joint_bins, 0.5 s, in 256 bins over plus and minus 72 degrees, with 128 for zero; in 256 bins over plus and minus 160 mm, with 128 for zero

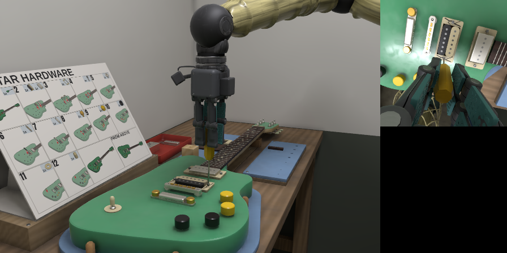R joints 121 44 62 112 -72 -77 -110, 682 -172 166, 1 0 -100, -17 -99 0, 20. Torso joints 634. Base. Camera 469 568 379, 32 -92 -24, -94 -33 0

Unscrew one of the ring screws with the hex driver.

124 130 134 128 126 124 54 0 128 128 128 128
